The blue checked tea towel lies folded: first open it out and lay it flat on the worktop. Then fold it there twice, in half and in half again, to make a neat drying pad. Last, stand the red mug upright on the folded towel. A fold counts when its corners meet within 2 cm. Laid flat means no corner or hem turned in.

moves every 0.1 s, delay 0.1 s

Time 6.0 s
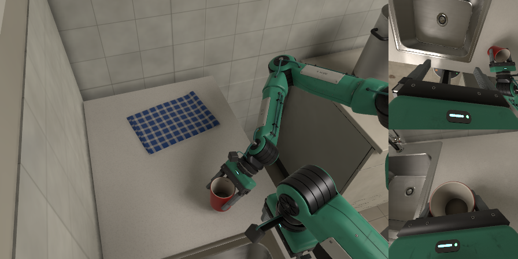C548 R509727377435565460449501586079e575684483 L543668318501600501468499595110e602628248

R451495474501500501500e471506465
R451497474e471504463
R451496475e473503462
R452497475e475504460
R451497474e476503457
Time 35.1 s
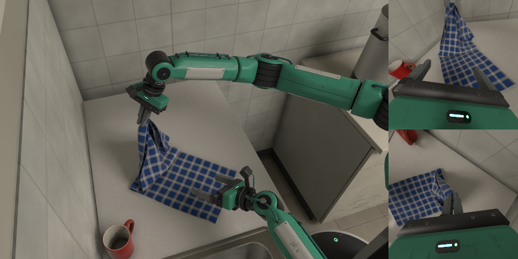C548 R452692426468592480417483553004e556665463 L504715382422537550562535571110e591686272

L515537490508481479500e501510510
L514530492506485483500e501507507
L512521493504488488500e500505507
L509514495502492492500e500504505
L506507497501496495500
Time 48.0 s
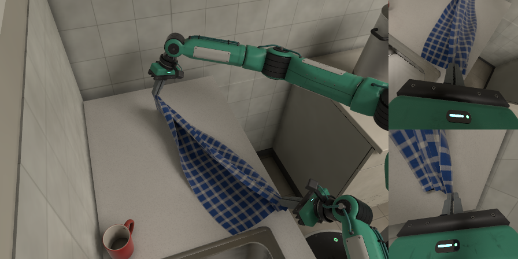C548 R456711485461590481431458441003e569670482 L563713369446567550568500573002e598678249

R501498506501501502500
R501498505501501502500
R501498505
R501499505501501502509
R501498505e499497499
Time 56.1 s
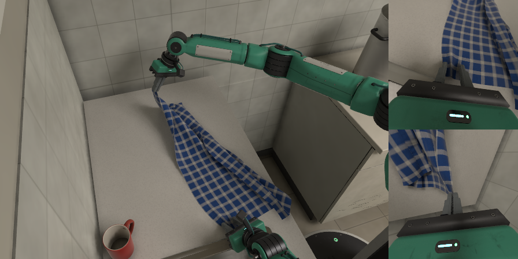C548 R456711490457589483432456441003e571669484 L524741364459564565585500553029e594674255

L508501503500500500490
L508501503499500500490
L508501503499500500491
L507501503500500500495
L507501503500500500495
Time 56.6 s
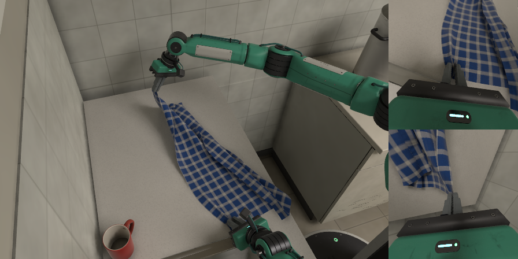C548 R456711490457589483432456441003e571669484 L527741366459564565585501553003e594675255

hold
L504499501
L501493499
L498485497
L494475495e496478501
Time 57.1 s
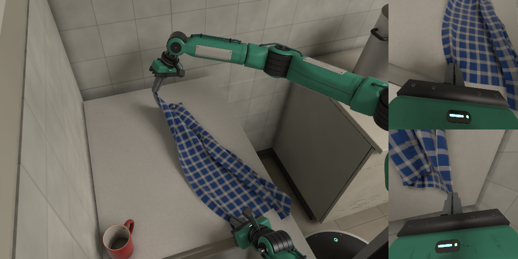C548 R455711490457589483432456441003e571669484 L528740366459564565585500553003e594675255

L493469494
L492467494
L492468493500500499500
L493472494
L495479495
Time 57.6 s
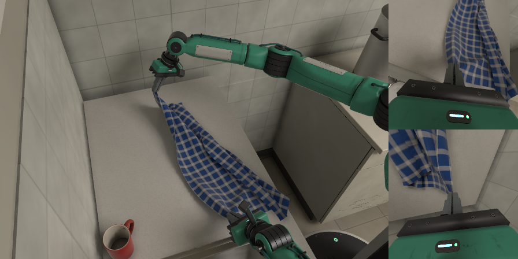C548 R456711490457589483432456441003e571669484 L523724363460565565585500553003e594663253

L498488497
hold
hold
hold
hold
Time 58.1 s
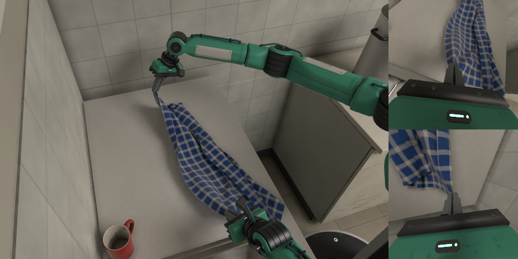C548 R455711490457589483432456441003e571669484 L521720362460565565585500553003e594662252

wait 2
R500489499500502502500 L498490498
R498479499499504504500 L493480496501501501500e500494500
R497468500498506506500 L488469493
R496461500497507507500 L486463492501500501500
R495458500497508508500 L485460492502500501500
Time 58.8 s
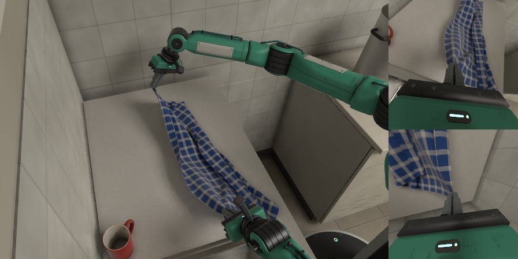C548 R454702490451586485431451446003e573666486 L517712361460564566585500552003e595658251

R494457500498509508500 L484459492502501501500
R493457499498508509500e498496499 L483460491502501501500e499493503
R494458499497508509500e498492500 L484459491
R494458500497508508500 L484458492501500501500
R495456500498507508500 L485457493502500502500
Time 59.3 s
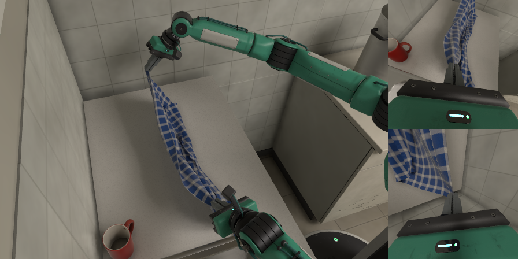C548 R450681490437577489432439459003e574662487 L508691356459561568586500552003e595653252

R495457499498507509500 L486460493
R494457499498507509500 L486458493502500501500
R494457499498507509500 L486457494502500501500
R494457498498506509500 L486457494502500502500e496487512
R495457498499506508500 L487458494502500502500e496484513
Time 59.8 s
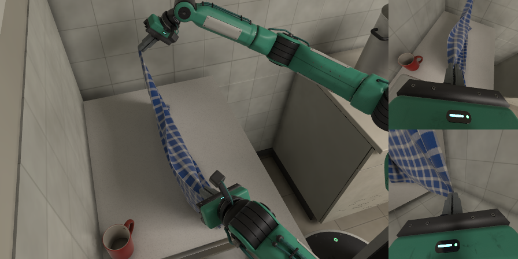C548 R446661490427568494437429469003e573658486 L501671353459559570586500551003e594649254

R495457498499506508500 L488457494502500501500
R495456498498506509500 L487457494502499501500
R495456498498506509500 L487457495502499502500
R495458498498506509500 L487458495502500502500
R495459498499506509500 L488459494502500501500e495484523
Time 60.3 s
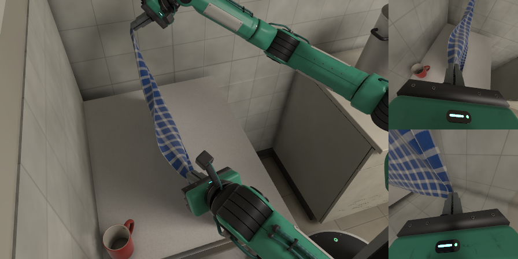C548 R442640490417556500445419478003e570653483 L493650350457555571586500552003e592641261

R496464498499505507500 L490464494
R498472499499504505500 L494472496501500501500
R500484499499502503500 L498485497
R501493499500501502500 L500494499
Re499497499
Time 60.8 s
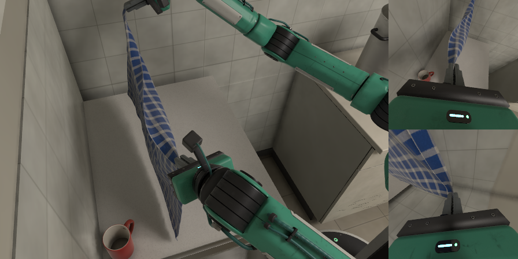C548 R440625489412547506453413484003e567648479 L488634348457553573586500551003e591635269

hold
R503498499 L503499499
hold
hold
hold
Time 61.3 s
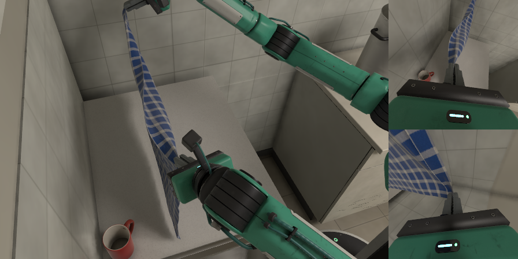C548 R440625490412547506453413484003e568647479 L488634348457553573586500551003e591635268

hold
hold
hold
hold
hold
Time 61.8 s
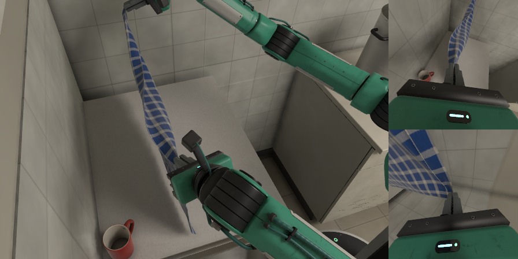C548 R440625489412547506453413484003e567647479 L488634348457553573586500551003e591635268

hold
hold
hold
hold
hold
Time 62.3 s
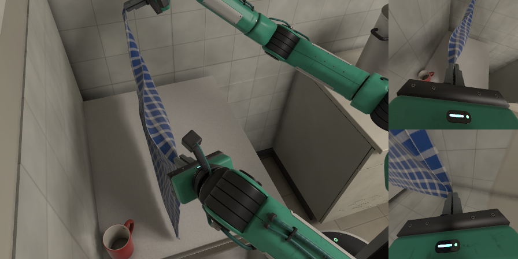C548 R440625489412547506453413484003e567647479 L488634348457553573586500551003e591635268

hold
hold
hold
hold
hold
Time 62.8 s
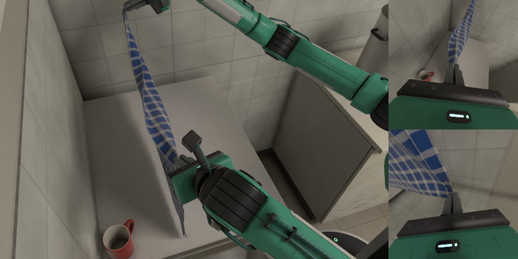C548 R440625489412547506453413484003e567647479 L488634348457553573586500551003e591635268

hold
hold
hold
hold
hold
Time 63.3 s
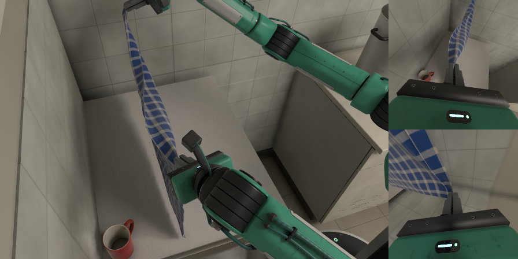C548 R440625489412547506453413484003e567647479 L488634348457553573586500551003e591635268

hold
hold
hold
hold
hold
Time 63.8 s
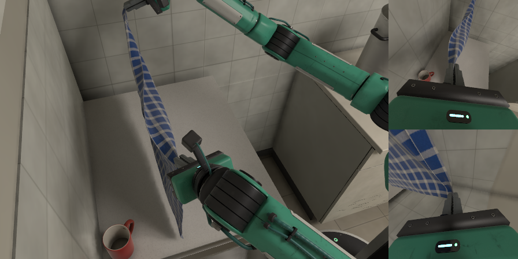C548 R440625489412547506453413484003e567647479 L488634348457553573586500551003e591635268

hold
hold
hold
hold
R503504500 L504501498
R504511501500500500500 L506504497
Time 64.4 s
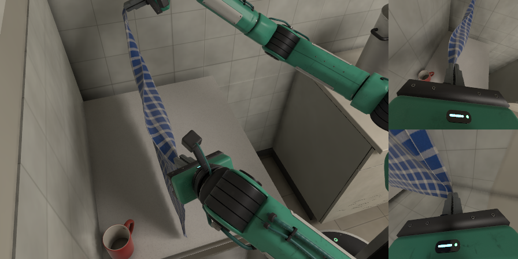C548 R440625489412547506453413484003e567647479 L488634348457553573586500551003e591635268

R510518503500499498500 L511509498
R517520505500498496500 L518513501
R522518507500498494500 L523514504499500499500
R524515507500497493500 L525514505e505503485
R525515507500497493500 L525514506e505501486
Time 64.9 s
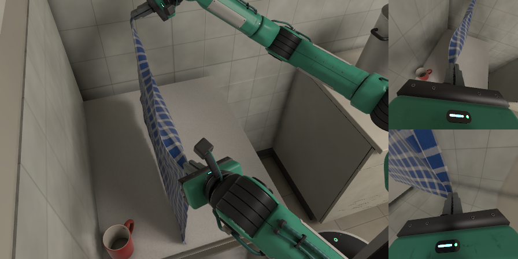C548 R445634492414551505449416483003e573652486 L494640349457554572586500551003e593637261

R525515507500497493500 L525515506499500500500
R524514507500497493500 L525514506
R524515507500497493500 L525515506499500499500
R526518508500498491500 L526518507
R529522508500498490500 L529521508499501499500e505501490
